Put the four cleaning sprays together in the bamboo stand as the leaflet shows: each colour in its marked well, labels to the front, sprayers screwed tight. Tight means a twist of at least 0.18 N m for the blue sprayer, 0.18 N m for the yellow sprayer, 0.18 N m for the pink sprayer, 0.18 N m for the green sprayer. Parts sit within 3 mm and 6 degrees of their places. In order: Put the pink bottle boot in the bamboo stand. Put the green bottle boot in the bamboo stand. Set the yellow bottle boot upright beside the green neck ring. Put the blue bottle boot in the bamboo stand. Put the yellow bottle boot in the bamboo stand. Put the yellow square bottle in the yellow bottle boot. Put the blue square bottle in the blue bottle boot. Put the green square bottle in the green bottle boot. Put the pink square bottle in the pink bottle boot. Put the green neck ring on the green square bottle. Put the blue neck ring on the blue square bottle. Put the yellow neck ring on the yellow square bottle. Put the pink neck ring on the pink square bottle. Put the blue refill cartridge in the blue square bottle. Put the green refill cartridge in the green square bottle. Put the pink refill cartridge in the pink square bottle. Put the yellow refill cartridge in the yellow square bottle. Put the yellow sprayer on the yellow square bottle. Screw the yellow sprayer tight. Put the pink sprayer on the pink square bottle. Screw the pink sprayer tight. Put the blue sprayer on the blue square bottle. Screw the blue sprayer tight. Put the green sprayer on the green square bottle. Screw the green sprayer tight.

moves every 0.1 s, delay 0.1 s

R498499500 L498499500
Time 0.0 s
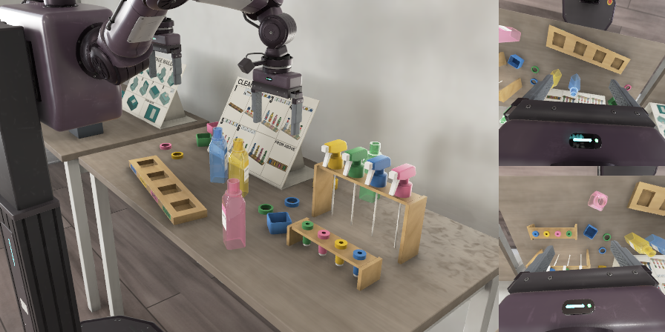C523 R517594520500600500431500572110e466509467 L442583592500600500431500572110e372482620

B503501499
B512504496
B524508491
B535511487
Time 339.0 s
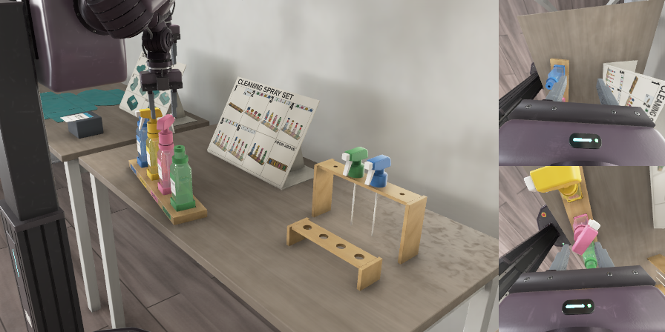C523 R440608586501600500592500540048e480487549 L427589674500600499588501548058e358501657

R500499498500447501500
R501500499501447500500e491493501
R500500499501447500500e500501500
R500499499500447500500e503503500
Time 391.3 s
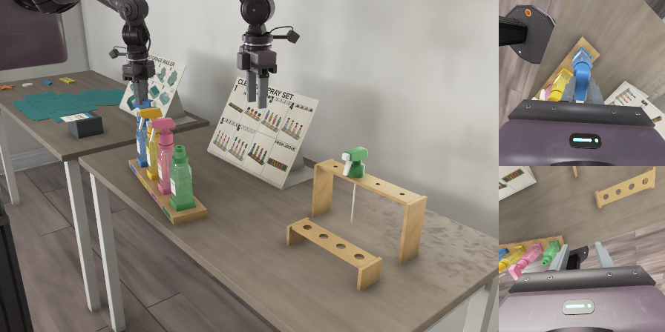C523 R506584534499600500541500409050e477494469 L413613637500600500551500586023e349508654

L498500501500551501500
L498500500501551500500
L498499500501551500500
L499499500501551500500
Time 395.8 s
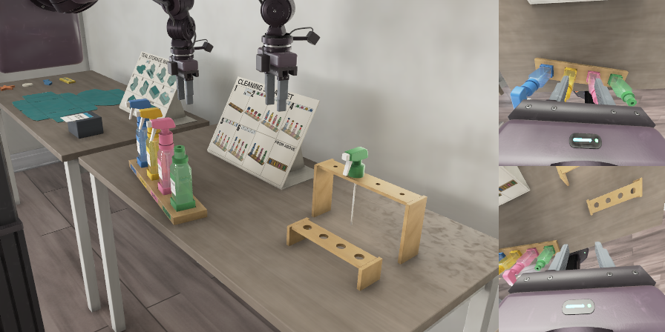C523 R519584526499600500541500409050e489494462 L454605612500600500552500415050e389503635

B516453499
B517450499
B518448500
B519445500
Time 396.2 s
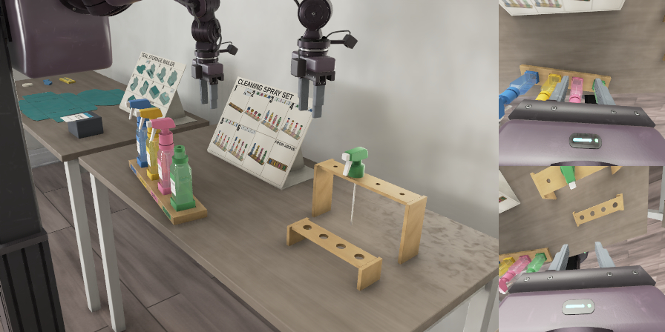C523 R538584514499600500541500409050e507494451 L474605599500600501552500414050e408503624

B519443500
B520443500
B520443500
R498499500 B519443500
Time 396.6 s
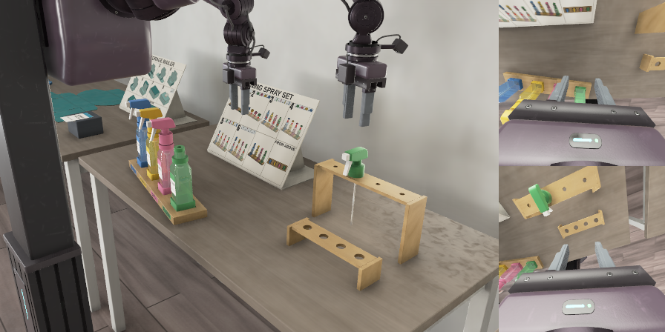C523 R562584500499600500541500409050e530494437 L497604585500600501552501415050e431503610

B519445500
B518447500
B517450500
B516454500
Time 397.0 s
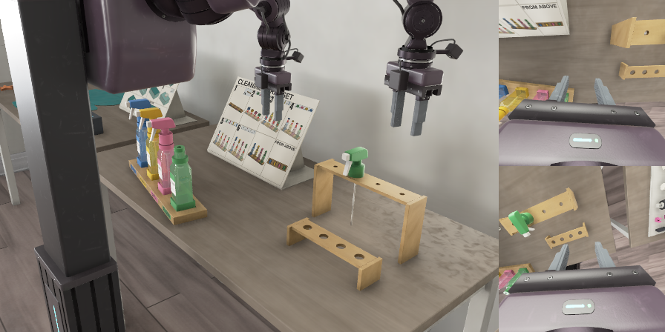C523 R584584486499600500541500409050e552494423 L519605572500600501552501415050e453503596

B515458499
B513462500
B511468500
B509473500
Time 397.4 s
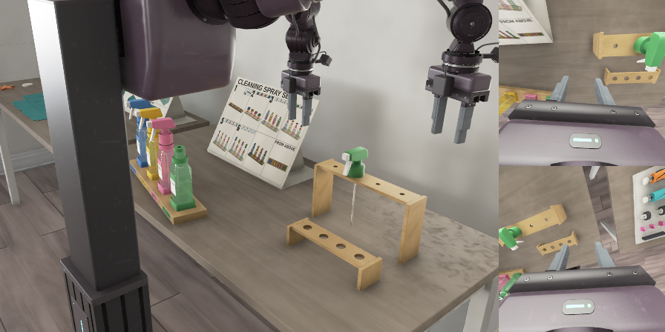C523 R600584476499600500541500409050e570494412 L536605562500600501552501414050e470503586

B507479500
B505486500
B503493500
L497500501
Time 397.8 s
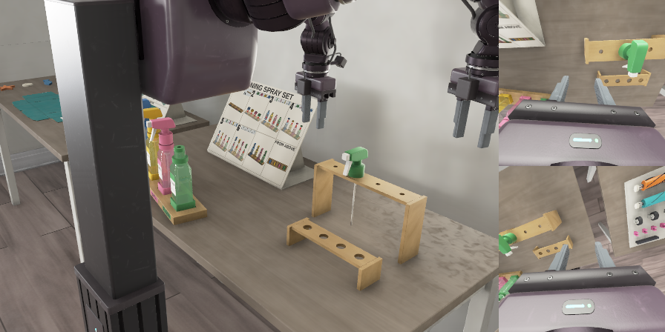C523 R608584471499600500540500409050e579494407 L544604557500600501552501414050e479503580

hold
hold
hold
hold
